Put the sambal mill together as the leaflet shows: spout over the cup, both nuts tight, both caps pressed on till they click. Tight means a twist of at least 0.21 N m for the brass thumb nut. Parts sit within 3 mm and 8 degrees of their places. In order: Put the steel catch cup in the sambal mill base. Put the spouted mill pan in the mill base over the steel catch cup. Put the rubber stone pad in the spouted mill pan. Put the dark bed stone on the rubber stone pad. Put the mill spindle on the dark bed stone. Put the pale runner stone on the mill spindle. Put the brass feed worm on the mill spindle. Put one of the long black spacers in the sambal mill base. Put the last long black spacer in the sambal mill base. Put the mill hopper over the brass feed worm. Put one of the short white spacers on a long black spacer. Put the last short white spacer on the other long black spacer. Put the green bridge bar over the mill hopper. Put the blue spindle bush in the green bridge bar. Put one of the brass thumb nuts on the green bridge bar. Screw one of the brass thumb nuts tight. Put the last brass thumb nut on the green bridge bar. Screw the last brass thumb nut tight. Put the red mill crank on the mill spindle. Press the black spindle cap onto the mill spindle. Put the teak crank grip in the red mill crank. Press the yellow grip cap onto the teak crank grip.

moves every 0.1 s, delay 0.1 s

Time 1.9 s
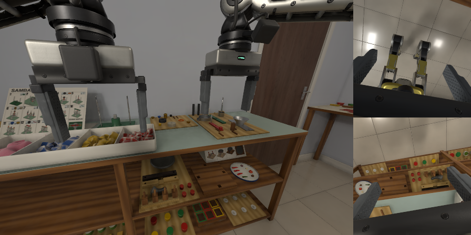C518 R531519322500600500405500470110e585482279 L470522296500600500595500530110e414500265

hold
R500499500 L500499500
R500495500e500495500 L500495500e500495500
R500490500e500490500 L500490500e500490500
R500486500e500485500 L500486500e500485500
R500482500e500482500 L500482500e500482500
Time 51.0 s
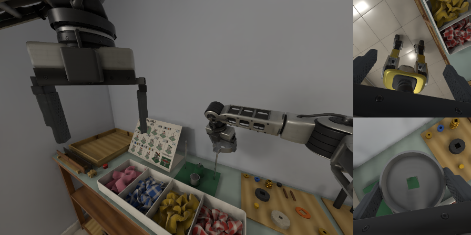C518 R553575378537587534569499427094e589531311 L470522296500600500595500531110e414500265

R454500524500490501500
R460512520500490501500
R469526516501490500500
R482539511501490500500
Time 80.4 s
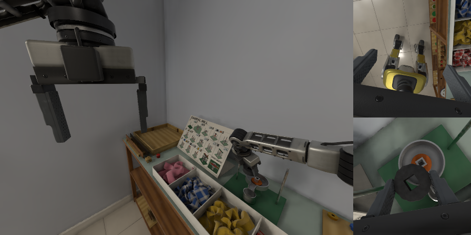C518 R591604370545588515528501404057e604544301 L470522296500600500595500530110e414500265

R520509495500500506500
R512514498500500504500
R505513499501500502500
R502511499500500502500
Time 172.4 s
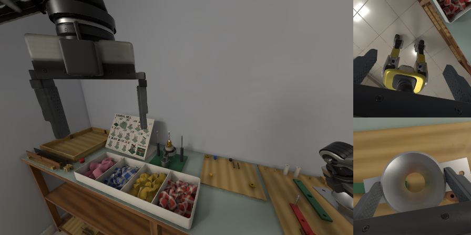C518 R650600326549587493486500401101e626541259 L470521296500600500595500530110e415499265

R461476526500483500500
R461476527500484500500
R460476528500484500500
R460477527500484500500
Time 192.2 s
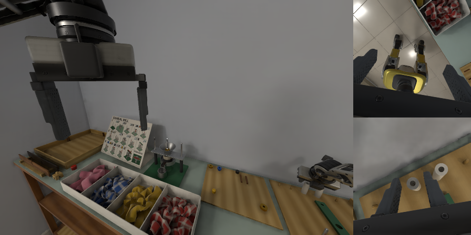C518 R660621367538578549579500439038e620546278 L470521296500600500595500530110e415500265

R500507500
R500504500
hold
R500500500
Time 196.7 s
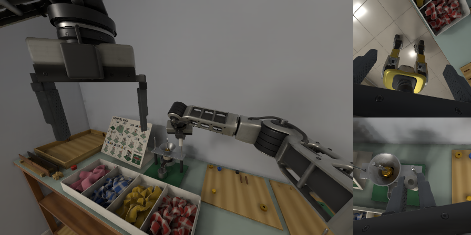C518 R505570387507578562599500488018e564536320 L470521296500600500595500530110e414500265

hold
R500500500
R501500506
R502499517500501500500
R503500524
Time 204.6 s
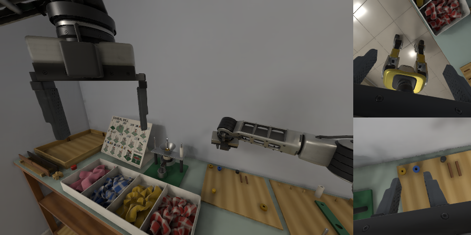C518 R563586387523578558593500463038e601542303 L470521296500600500595500530110e414500265

R550511489500506500500
R550512489500506500500
R550512489500506500500
R549512488500506500500
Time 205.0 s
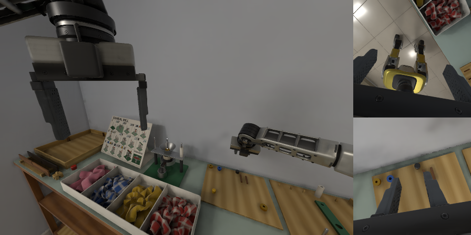C518 R585591382527579556590500456038e612543292 L470521296500600500595500531110e415500265

R549511488500506500500
R550511488500505500500
R550511489500505500500
R550510489500506500500
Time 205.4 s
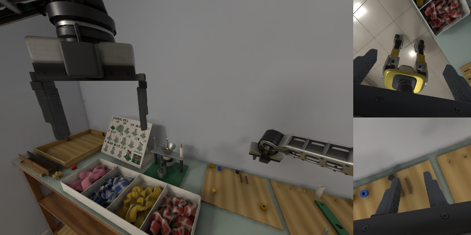C518 R607596377532579553586501448038e619543282 L470521296500600500595500531110e415500265

R550510489499506500500
R550511488499506500500
R550511488500506500500
R550510488500505500500
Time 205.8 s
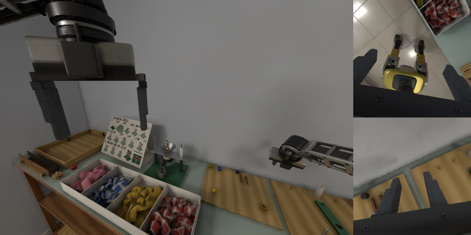C518 R630601372536579549581500441038e622542275 L470521296500600500595500531110e415500265

R550510487500505499500
R549510488500506499500
R548511488500506500500
R544511489500505500500
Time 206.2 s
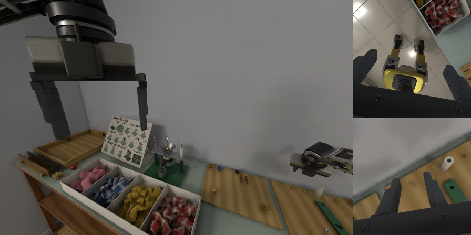C518 R652605367541579546575500434038e623542272 L470521296500600500595500530110e415500265

R536508491500504500500
R528506493500503500500
R520504495500502500500
R513503497500502500500
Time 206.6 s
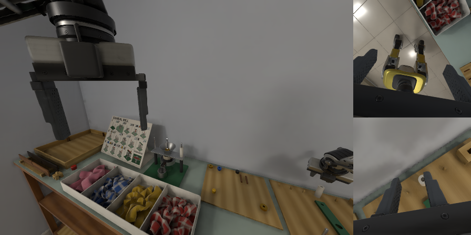C518 R669609363543579543571500430038e622543274 L470521296500600500595500531110e415500265

R507501498
hold
hold
hold
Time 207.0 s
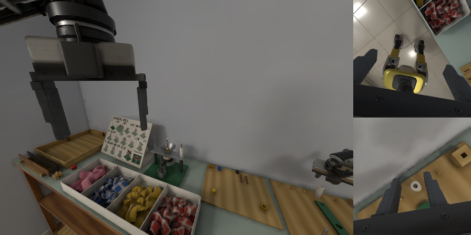C518 R672610362544579543570500428038e622544275 L470521296500600500595500531110e415500265

hold
hold
R500501500
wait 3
R499511500
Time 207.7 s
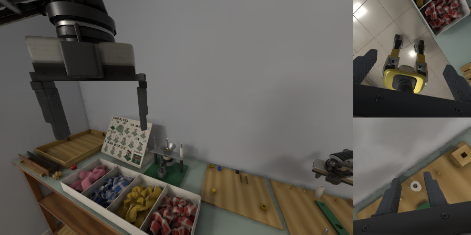C518 R672610362544579543570500428038e622544275 L470521296500600500595500531110e415500265

R498521500
R499524501
R500522500
R500518500
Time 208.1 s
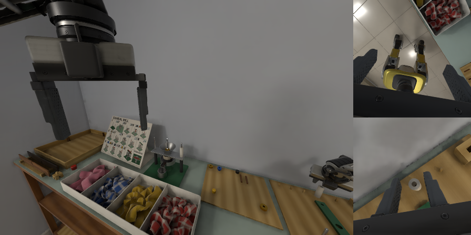C518 R672619362544579543570500428038e621546278 L470521296500600500595500530110e415500265

R500514500
R499510500
R500507499
hold
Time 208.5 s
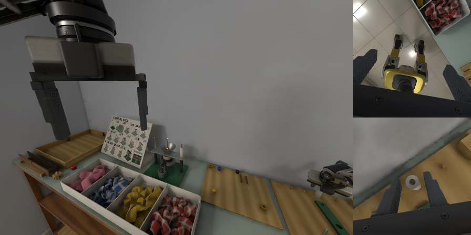C518 R672624362544579543570500428038e619548280 L470521296500600500595500530110e415500265

R500501500
hold
hold
R500500500501500500462
hold
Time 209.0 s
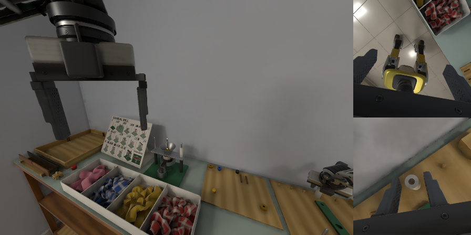C518 R672625362544579543570500428038e619549281 L470521296500600500595500531110e415500265

hold
hold
R500494500
R500482500
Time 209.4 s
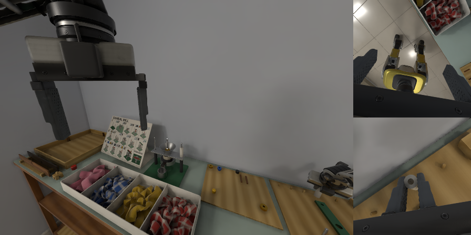C518 R672625362544579543570501428017e619549280 L470521296500600500595500531110e415500265

R496471501
R489464503500499500500
R477465507500498500500
R464472511500498500500
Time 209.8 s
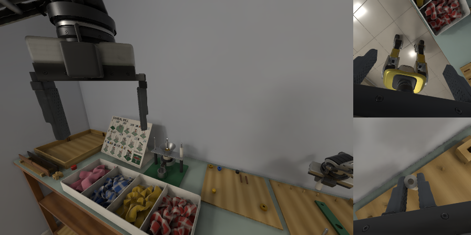C518 R668611363544579544570500429017e622544275 L470521296500600500595500531110e415500265

R456477514500498500500
R455479514500497500500
R455480513499497500500
R455479514500498500500
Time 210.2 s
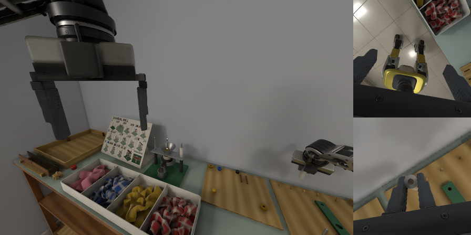C518 R649601368542579545573500432017e623542273 L470521296500600500595500531110e415500265

R454479514500498500500
R453480514500497500500
R454480513500497500500
R454479513
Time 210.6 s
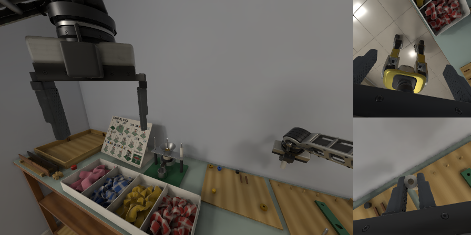C518 R628592374540579547576500435017e621543277 L470521296500600500595500531110e415500265

R455479514500498500500
R455479514500497500500e488499523
R455479513499497500500e486497524
R455479513500497500500e483497526
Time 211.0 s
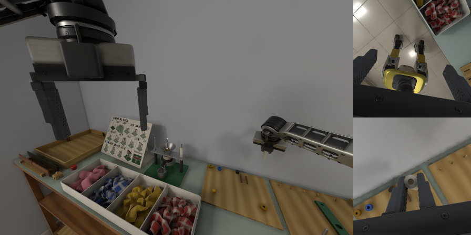C518 R608582380539579548578500437017e616544286 L470521296500600500595500530110e414500265

R455479513500498500500
R455478513500498501500
R457480513500497500500
R461482512
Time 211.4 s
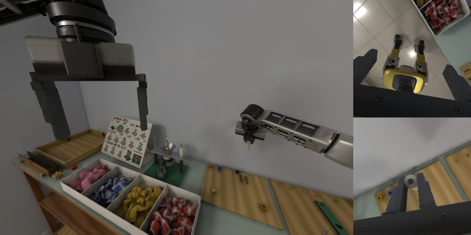C518 R588572385537579549580500440017e608542297 L470521296500600500595500531110e415500265

R467484510500498500500
R475488507
R485493504
R494497502
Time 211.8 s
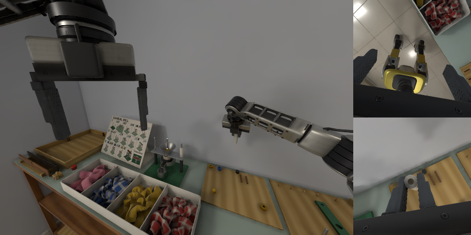C518 R575566389536579550582500442017e599540305 L470521296500600500595500530110e415500265

R499499500
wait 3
B500500501
B500500507
B500500519
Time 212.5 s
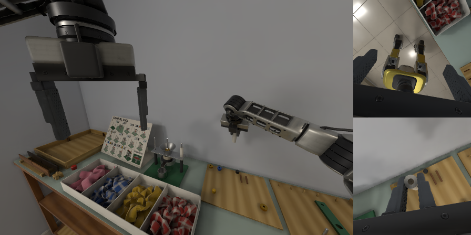C518 R574566389536579550582500442017e598540306 L470521296500600500595500530110e415500265

R499500500 B500500532
R498500501 B500500544
L499500500 B500500555
R499500500 B500500563
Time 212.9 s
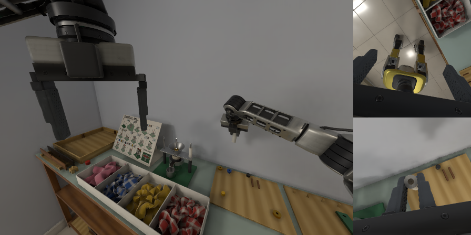C518 R574566389535579550582500442017e597540306 L470521296500600500595500531110e414500265

R499500500500499500500 L499500499 B500500569
R499499500 L499500499 B500500572
R499499500 B500500573
B500500572
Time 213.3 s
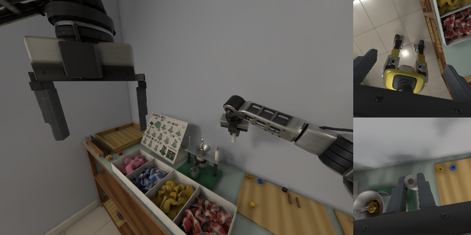C518 R574566389535579550582500443017e597540306 L470521296500600500595500531110e414500265

B500500568
B500500561
R501500499 B500500552
B500500541
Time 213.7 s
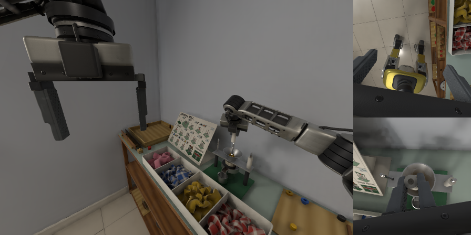C518 R574566389535579550582500443017e597540306 L470521296500600500595500530110e414500265

L501500500 B500500529
R502500500 B500500516
R503500499 L502500501
hold
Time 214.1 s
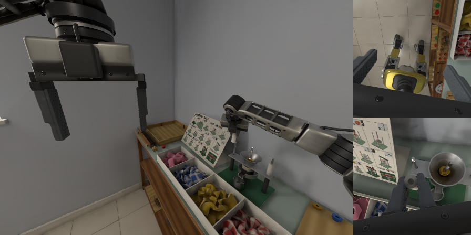C518 R574566389535579550582500443017e598540306 L470521296500600500595500530110e414500265

hold
L499500500
R499500500500501500500
hold
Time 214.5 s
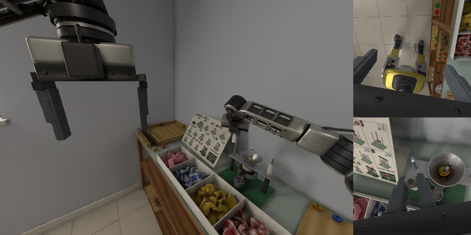C518 R574566389535579551582500443017e598540306 L470521296500600500595500531110e415500265

hold
R505503505
R509506510
R510508512
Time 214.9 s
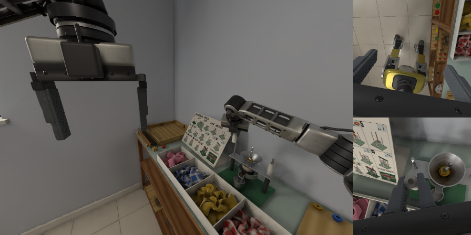C518 R575566390535579550582500442017e598540306 L470521296500600500595500530110e415500265

R509507511
R507505508500499500500
R506504505
R503503503
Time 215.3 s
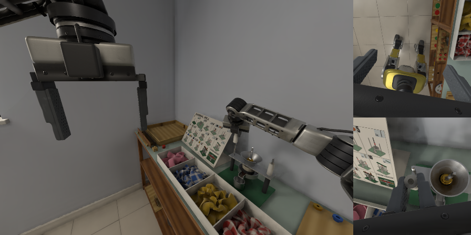C518 R579569394535579550582500443017e597541307 L470521296500600500595500530110e415500265

R501501501
hold
hold
hold
R505500508
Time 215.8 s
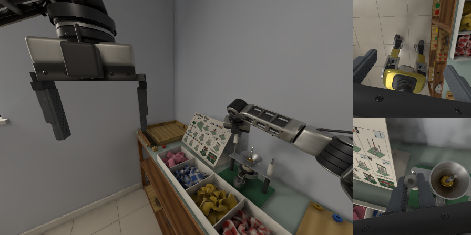C518 R580570395535579550582500443017e597541307 L470521296500600500595500531110e415500265

R510500516
R511501517
R509502513501499499500
R506504508
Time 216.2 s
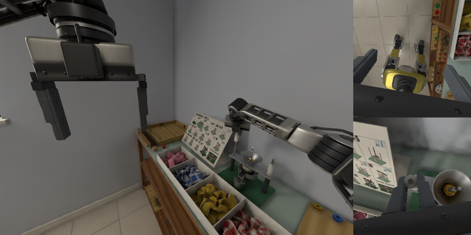C518 R584570401535579550582500443017e594541309 L470521296500600500595500531110e415500265

R503507504
R501507501
R500505500
R501503500
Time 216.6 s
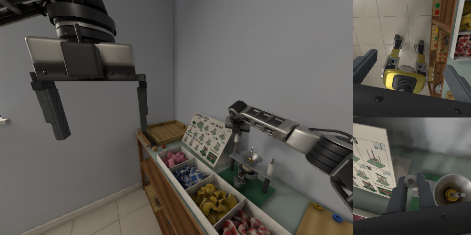C518 R585573403535579551583500443017e593542309 L470521296500600500595500530110e415500265

R501502500
hold
R499501501
R499501500
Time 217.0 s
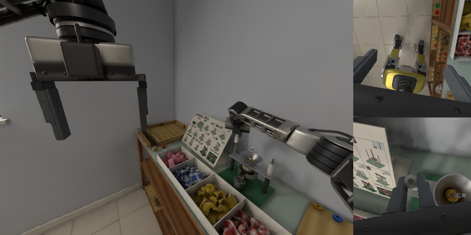C518 R585574403535579551582500443017e593542309 L470521296500600500595500531110e415500265

R499501498
hold
R501501500
R501502500
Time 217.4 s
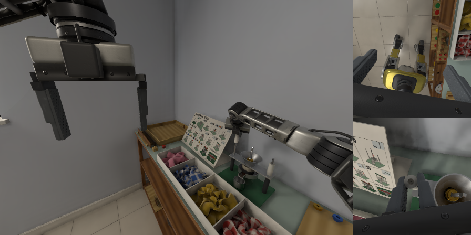C518 R585574403535578551583500443017e594542309 L470521296500600500595500530110e414500265

R500503500
R500503500
hold
hold
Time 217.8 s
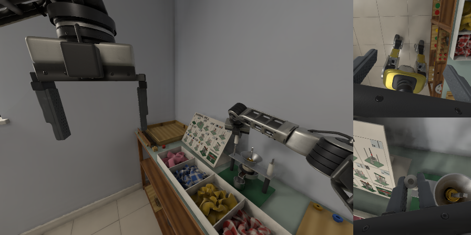C518 R585575403535579551582500443017e593543309 L470521296500600500595500530110e415500265

hold
R499504500
R499508500
R500508500
R501506500
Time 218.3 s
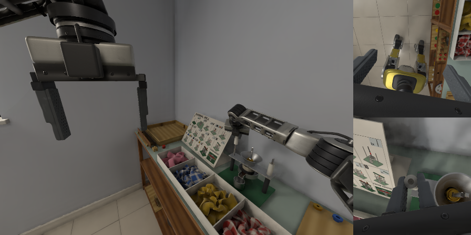C518 R585577403535578551582500443017e593544309 L470521296500600500595500530110e415500265

R502504499
R504502499
hold
R502500499
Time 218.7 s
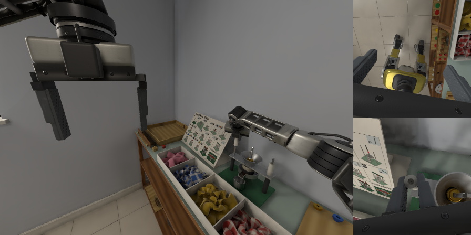C518 R585579403535579551583500444017e594544308 L470521296500600500595500531110e415500265

R499500500
R496501501
R496500501
hold
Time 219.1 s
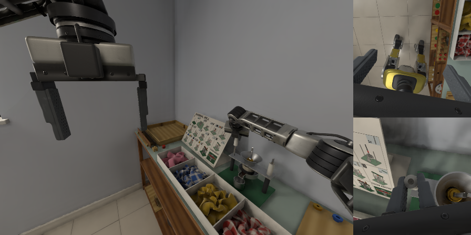C518 R585579403535578551582500443017e593544309 L470521296500600500595500531110e414500265

R499501500
R501501499
R501501499
hold
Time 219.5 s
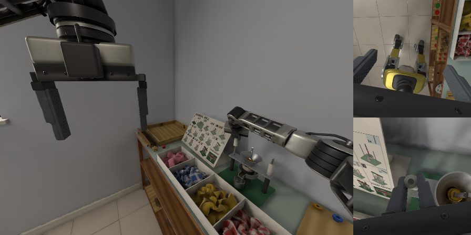C518 R585579403535578551582500443017e594544309 L470521296500600500595500531110e415500265

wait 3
R501500500
hold
hold
R501509500
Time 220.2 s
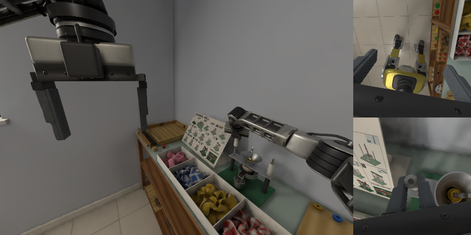C518 R585580403535579551583500444017e594544309 L470521296500600500595500530110e415500265

R501519500
R501525500
R500527500
R500523500
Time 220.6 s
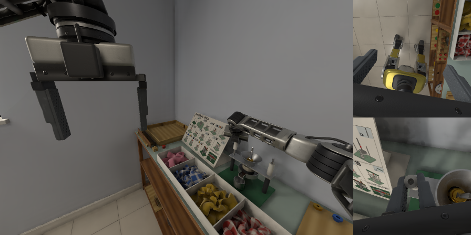C518 R585587403535579551583500444017e594547308 L470521296500600500595500530110e415500265

R500517500
R500512499
R500509500
hold
